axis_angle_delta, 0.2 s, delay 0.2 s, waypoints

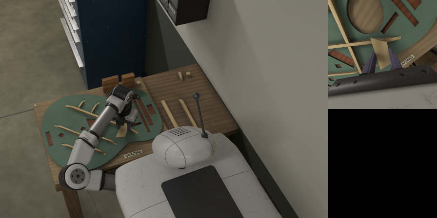R 563 54 50, -1 -1 -100, -63 -78 1, 34. Base. Camera -342 364 1404, 54 -30 -78, -40 -91 7

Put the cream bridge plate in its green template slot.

position: 1.7 2.9 0.0; rotation: 0.05 -0.05 1.00 8.5; gripper: 0.1
base: 0.0 0.0 0.0
